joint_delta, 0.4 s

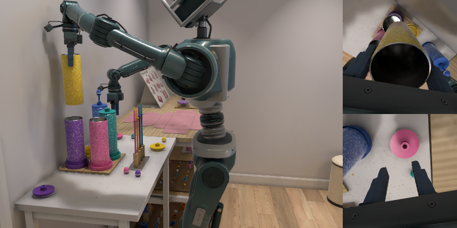R joints 93 52 -112 85 -86 70 -149, 505 -325 142, 0 1 -100, 2 -100 -1, 40. L joints 114 3 -92 47 -75 104 -110, 556 33 450, 5 3 -100, 41 -91 0, 76. Torso joints 492. Base. Camera -74 1303 587, 16 -95 -25, -99 -17 0

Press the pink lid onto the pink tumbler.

R425467481409499418473500 L448405482460484444612488 B500500500
